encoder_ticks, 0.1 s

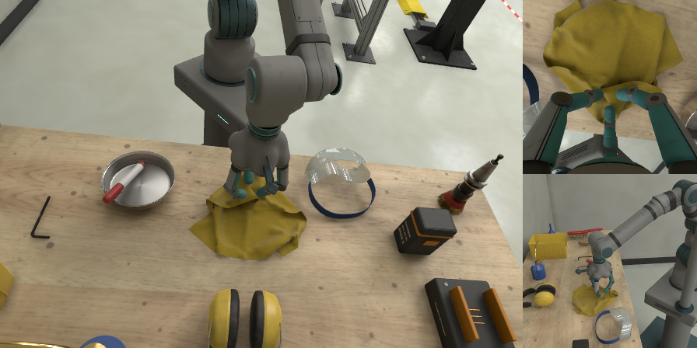R joints -62 -3 27 97 0 59 126, 304 395 46, 0 0 -100, 44 -90 0, 28, tips 0 -24 179, 21 12 179, -20 12 179. Camera 666 662 654, -52 -36 -78, -70 70 15
1339,2015,2359,3149,2048,2719,3485,28,0,-24,179,21,12,179,-20,12,179

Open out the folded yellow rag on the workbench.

1337,2018,2369,3156,2045,2694,3487,29,0,-24,179,21,12,179,-21,12,179
